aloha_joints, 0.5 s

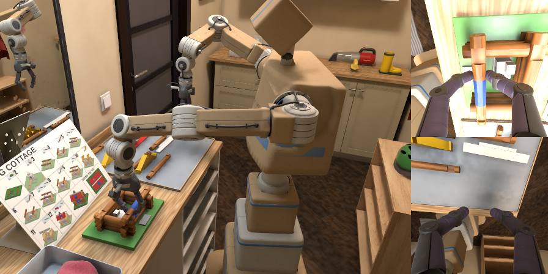R joints 119 39 -118 112 -73 16 -95, 373 -289 204, 0 0 -100, -25 -97 0, 33, tips 0 -25 146, 0 25 146. L joints 90 1 -126 31 -70 32 -69, 514 227 87, -4 -3 -100, 97 -26 -3, 15, tips 0 16 145, 0 -16 146. Torso joints 522. Base. Camera 262 1090 841, 1 -88 -48, -100 -3 3
[1.570, 0.021, -2.197, 0.543, -1.216, 0.560, -1.212, 0.12, 0.000, 0.016, 0.145, 0.000, -0.016, 0.146, 2.075, 0.684, -2.065, 1.953, -1.270, 0.279, -1.666, 0.26, 0.000, -0.025, 0.146, 0.000, 0.025, 0.146, 0.522, 0.000, 0.000, 0.000]

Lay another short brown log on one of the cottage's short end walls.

[1.538, -0.010, -2.267, 0.484, -1.171, 0.625, -1.203, 0.01, 0.000, -0.002, 0.137, 0.000, 0.012, 0.132, 2.075, 0.684, -2.065, 1.952, -1.270, 0.279, -1.666, 0.26, 0.000, -0.025, 0.146, 0.000, 0.025, 0.146, 0.522, 0.000, 0.000, 0.000]
